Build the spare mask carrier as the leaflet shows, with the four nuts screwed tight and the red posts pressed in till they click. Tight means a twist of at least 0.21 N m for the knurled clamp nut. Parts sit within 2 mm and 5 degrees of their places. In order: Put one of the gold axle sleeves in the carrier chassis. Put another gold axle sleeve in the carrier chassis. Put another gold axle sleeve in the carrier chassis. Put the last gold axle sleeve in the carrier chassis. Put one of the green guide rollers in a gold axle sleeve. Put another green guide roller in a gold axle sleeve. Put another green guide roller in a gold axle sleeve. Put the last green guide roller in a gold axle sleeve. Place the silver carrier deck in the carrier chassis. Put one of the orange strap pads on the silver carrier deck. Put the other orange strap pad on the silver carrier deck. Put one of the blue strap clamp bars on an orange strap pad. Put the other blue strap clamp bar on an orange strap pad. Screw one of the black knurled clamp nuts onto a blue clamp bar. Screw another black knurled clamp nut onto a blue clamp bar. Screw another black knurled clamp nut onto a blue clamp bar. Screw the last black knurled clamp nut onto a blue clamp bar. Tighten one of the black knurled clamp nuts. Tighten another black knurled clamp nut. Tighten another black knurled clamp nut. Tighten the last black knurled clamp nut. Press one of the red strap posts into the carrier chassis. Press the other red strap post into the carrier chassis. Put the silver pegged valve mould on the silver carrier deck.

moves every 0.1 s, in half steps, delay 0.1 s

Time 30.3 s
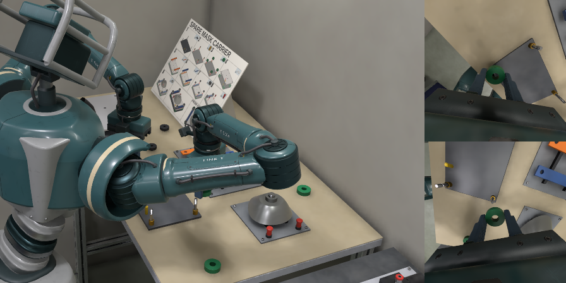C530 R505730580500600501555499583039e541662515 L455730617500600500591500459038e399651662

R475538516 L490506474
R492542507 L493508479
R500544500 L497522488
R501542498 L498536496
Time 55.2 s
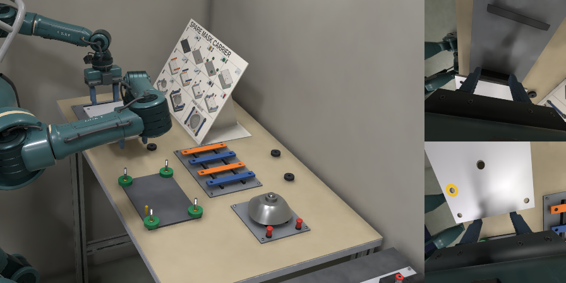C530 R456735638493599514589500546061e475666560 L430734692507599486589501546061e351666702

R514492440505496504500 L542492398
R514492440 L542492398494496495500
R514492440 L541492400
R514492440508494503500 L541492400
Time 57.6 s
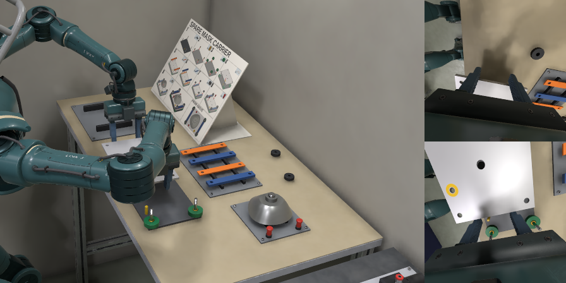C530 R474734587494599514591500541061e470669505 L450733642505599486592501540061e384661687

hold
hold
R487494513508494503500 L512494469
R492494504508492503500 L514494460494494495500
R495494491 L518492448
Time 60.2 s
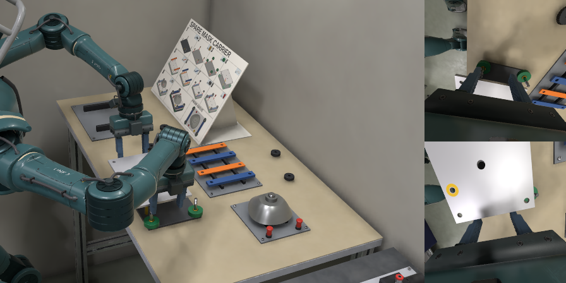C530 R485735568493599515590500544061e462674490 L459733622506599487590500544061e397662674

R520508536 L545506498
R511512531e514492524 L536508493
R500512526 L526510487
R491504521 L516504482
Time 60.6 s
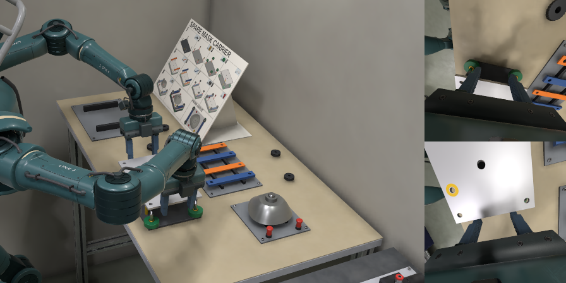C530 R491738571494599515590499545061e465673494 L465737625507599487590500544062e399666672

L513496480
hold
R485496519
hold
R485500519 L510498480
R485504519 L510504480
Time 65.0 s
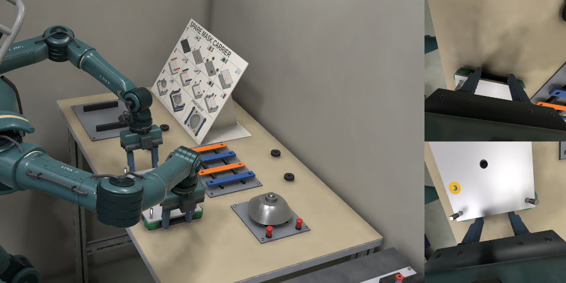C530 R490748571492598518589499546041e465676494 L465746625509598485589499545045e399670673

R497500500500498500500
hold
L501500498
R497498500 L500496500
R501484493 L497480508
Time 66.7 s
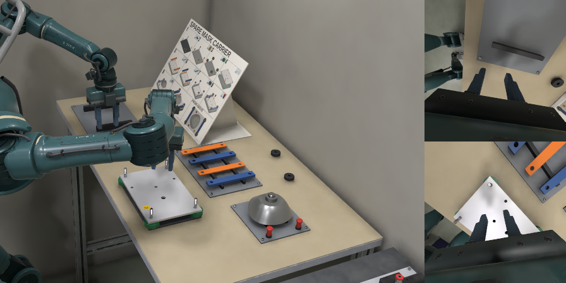C530 R475733621503600509597499475035e474664542 L427737683502600497589499546042e355662702

R465490612495554503500 L462498554506500505500e464494507
R465490612496552505500 L483498528
R463490611496552505500 L494500511
R464496607496548502500
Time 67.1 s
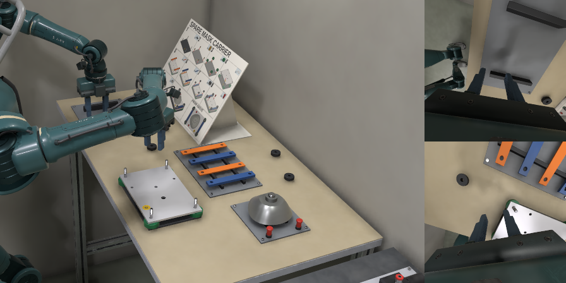C530 R468731642503600504582500443035e466664569 L422737691500600500589500546042e350662703

R469506598498544503500
R479524562498542503500
R492534527498538503500 L501500498
R501526506500522503500
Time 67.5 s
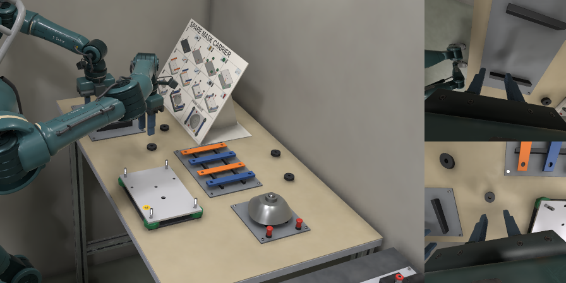C530 R462734659501600499559499419035e456669585 L422737691500600500589500546042e350662703

hold
hold
hold
R502500501
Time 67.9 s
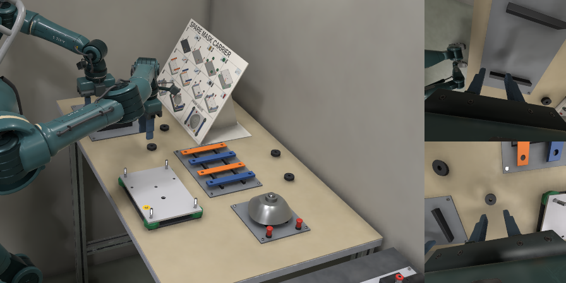C530 R462736659500600500554500416035e456670585 L422737691500600500589500546042e350662703

hold
L499500502
hold
hold
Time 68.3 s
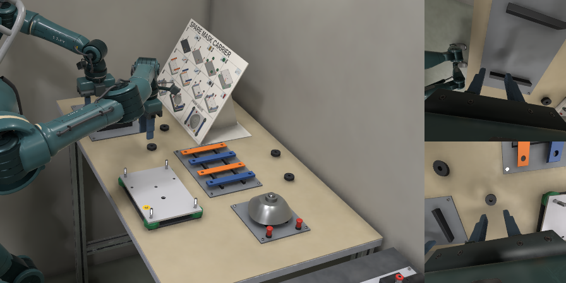C530 R462736660500600500554500416035e456670585 L422737691500600500589500546042e350662703

hold
B504500498
B515499492
B531497483
B545496476
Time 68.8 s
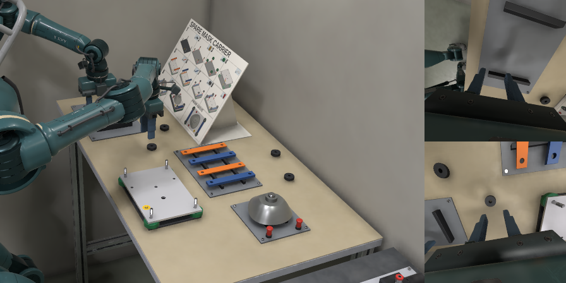C530 R466735660500600500553500415035e462670586 L426737692500600500590500544042e358662707

B553495471
B553495471
B548496473
B539497479
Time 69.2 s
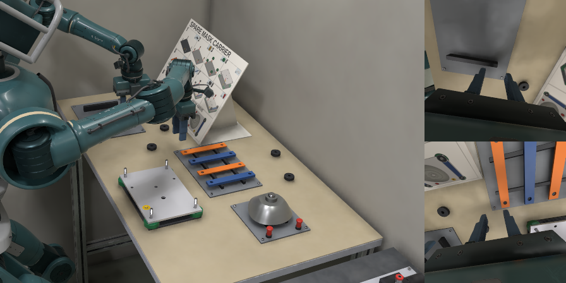C530 R496736661500600500545500411035e482670587 L460737696500600500593500536042e390662716

B524498487
hold
L494498498501500498500
L496498499
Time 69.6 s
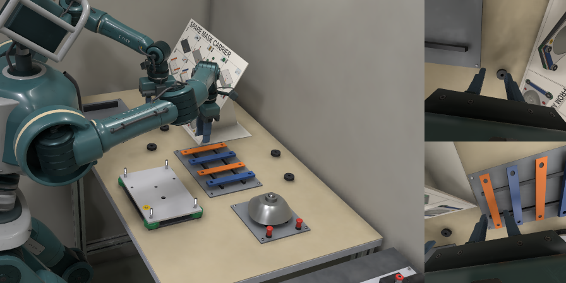C530 R504736660499600500542500409035e488670587 L468737696500600500594500533042e398662718

hold
R503502500
hold
hold
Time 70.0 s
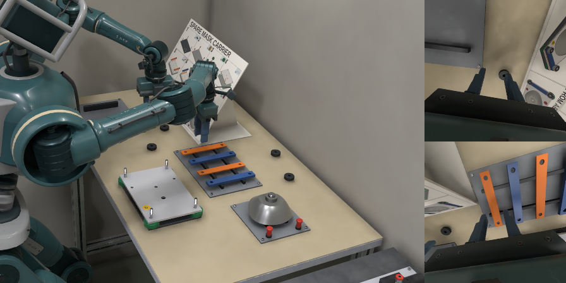C530 R503736660500600500543500410035e488670587 L467737696500600500594500534042e398662718

hold
hold
hold
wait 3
R500504500
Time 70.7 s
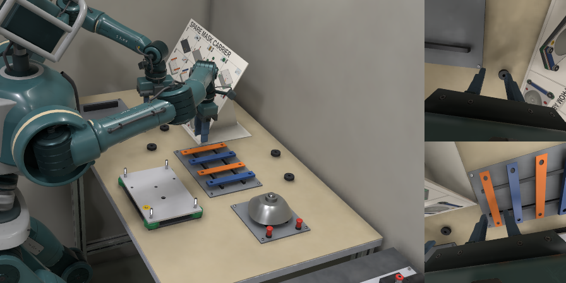C530 R503736660500600500543500410035e488670587 L467737696500600500594500534042e398662718

R503524505500498500500
R507544508
R507552508500498500500
R503548505
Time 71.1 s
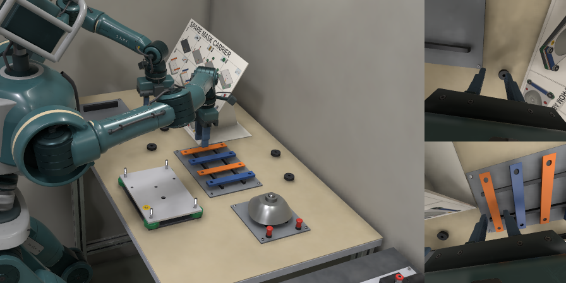C530 R504745662499600500544500410035e487675589 L467737696500600500594500534042e398662718

R502530501
R502510501
hold
hold
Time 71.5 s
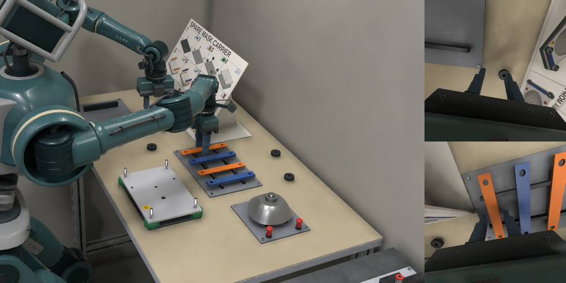C530 R505747662500600500544500410035e487677590 L467737696500600500594500534042e398662718

R500500500500500500465
hold
hold
hold
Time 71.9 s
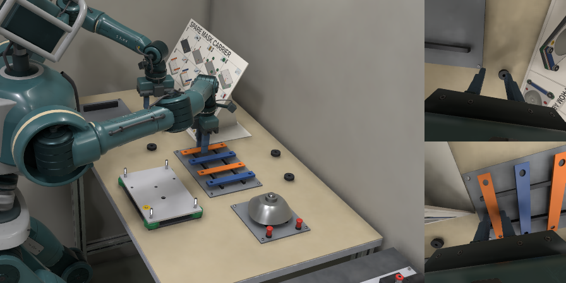C530 R505748662500600500544500410021e487677590 L467737696500600500594500534042e398662718

R498496499
R495478496
R490458487
R470454461
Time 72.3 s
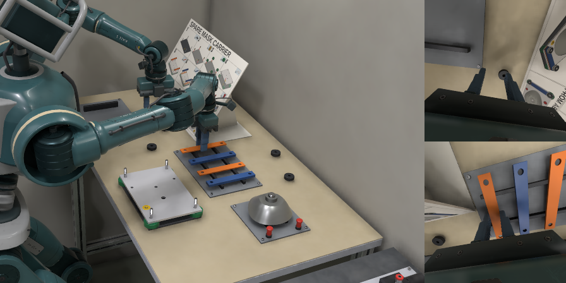C530 R504743660500600500544500410021e488674588 L467737696500600500594500534042e398662718

R450460435
R437464415
R431468407
R426472403
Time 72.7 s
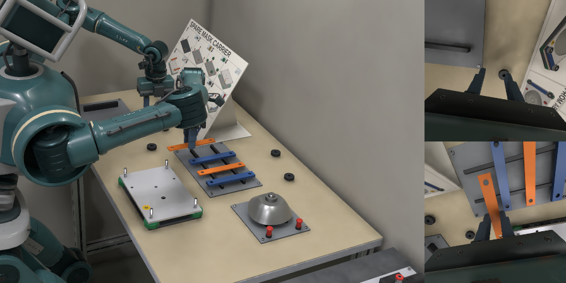C530 R491735644500600501544501410021e495663569 L467737696500600500594500534042e398662718

R426472403
R429472406497498500500
R431474410e499464433
R446496432e499478453
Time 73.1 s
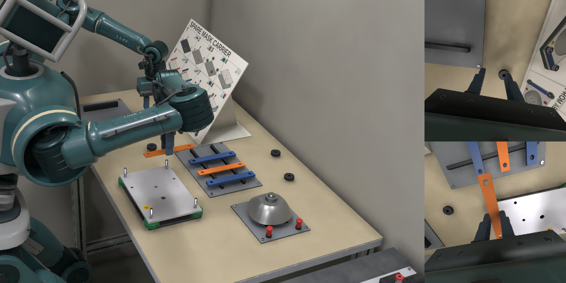C530 R476729623501600501545500411021e497655553 L467737696500600500594500534042e398662718

R470520461
R488522483
hold
hold
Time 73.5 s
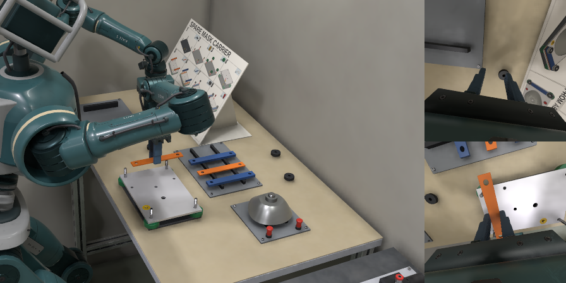C530 R472731618500600500545500411021e497655550 L467737696500600500594500534042e398662718

hold
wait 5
R482504506
R464508510
R463510512
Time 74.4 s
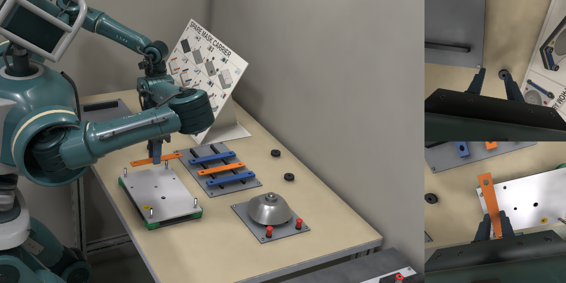C530 R468732619500600500545500411021e497655553 L467737696500600500594500534042e398662718

R473510509500502500500
R485512503
R494514501
R500514500
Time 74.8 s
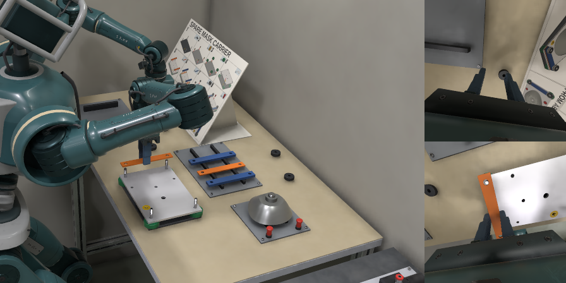C530 R464734620500600500544500410021e496655556 L467737696500600500594500534042e398662718

R502514501
R500514500
R500514500
R500514500
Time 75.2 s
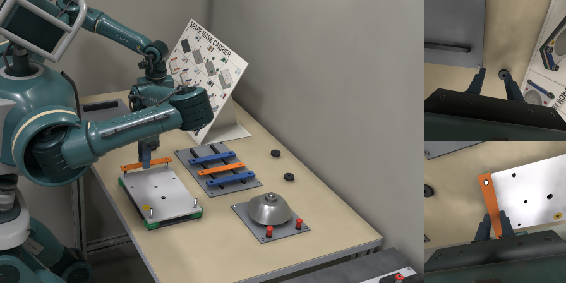C530 R464738620500600500544500410021e497657557 L467737696500600500594500534042e398662718

R500514500
R500516500
R500520500
R500522500
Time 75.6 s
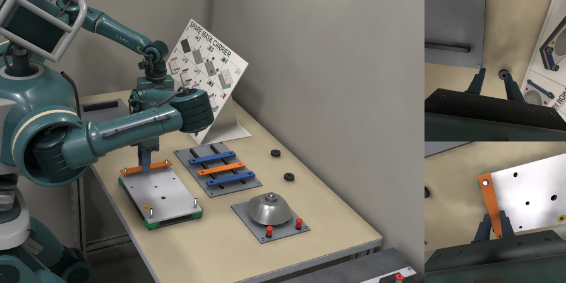C530 R464741620500600500544500410021e497659558 L467737696500600500594500534042e398662718

R502520501
hold
hold
hold
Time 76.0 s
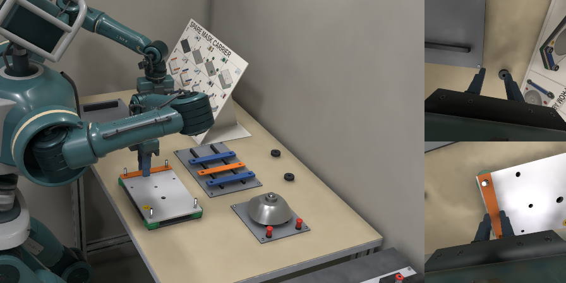C530 R464744620500600500544500410021e498660558 L467737696500600500594500534042e398662718

R501504498500500500521
R500498500
R499478502
R508456503
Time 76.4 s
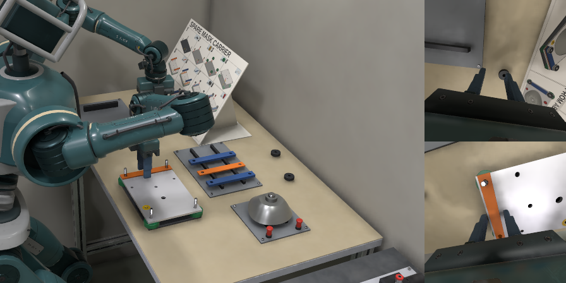C530 R464742620500600500544500410042e497659558 L467737696500600500594500534042e398662718

R538446510
R572452519
R601470526e502498484
R616488530e504510495
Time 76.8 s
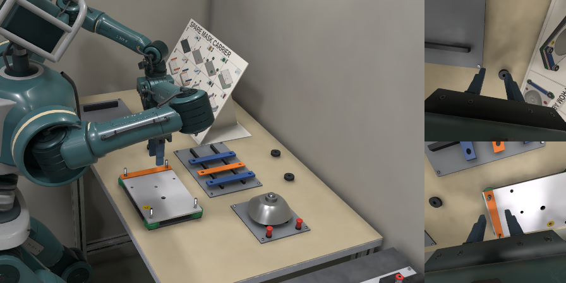C530 R482732625500600500544500410042e497657554 L467737696500600500594500534042e398662718

R623498531500498500500e505520507
R625500532e505526517
R623500531e502524527
R613502531
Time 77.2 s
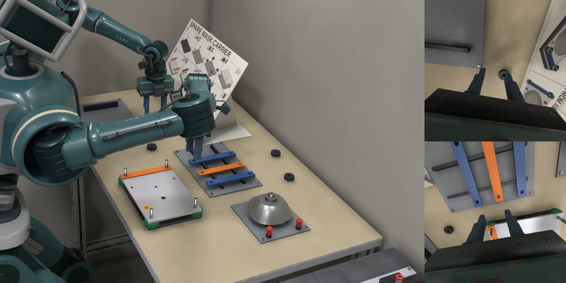C530 R505732631499600500545500411042e498662557 L467737696500600500594500534042e398662718

R579516522
R544528512
R519522505
hold
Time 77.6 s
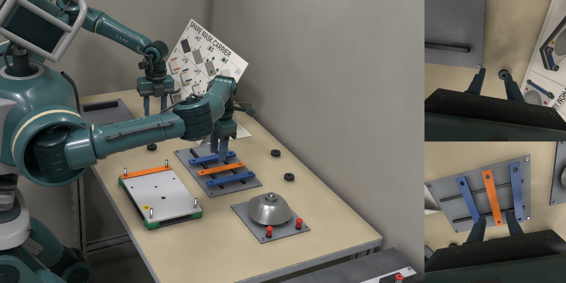C530 R517736634499600500545500411042e498667562 L467737696500600500594500534042e398662718

hold
hold
hold
R503524502
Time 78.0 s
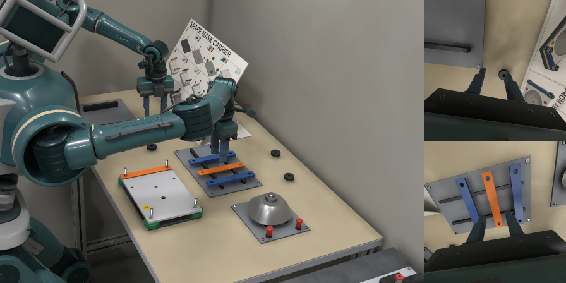C530 R517736634500600500545500411042e498667562 L467737696500600500594500534042e398662718

R508546503
R508554503
R505546504501500498500
R500530503
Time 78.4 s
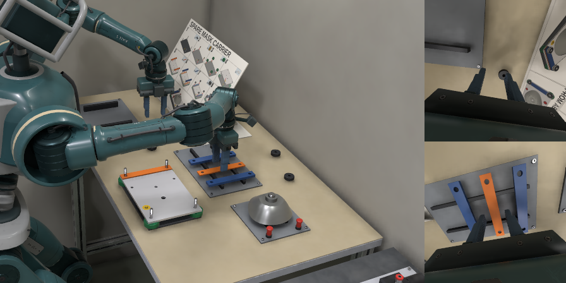C530 R518746635500600500545500411042e498672564 L467737696500600500594500534042e398662718

hold
hold
hold
R501500498500500500460
R500500500500500500460
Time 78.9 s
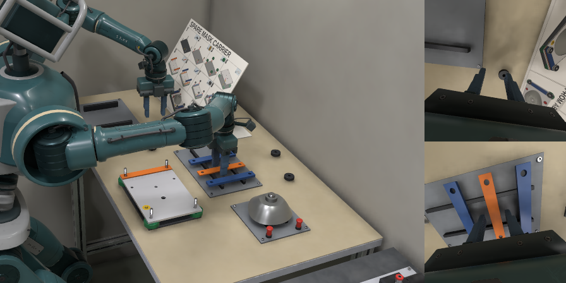C530 R518748635500600500545500411042e499673564 L467737696500600500594500534042e398662718

R500500500500500500460
hold
hold
hold
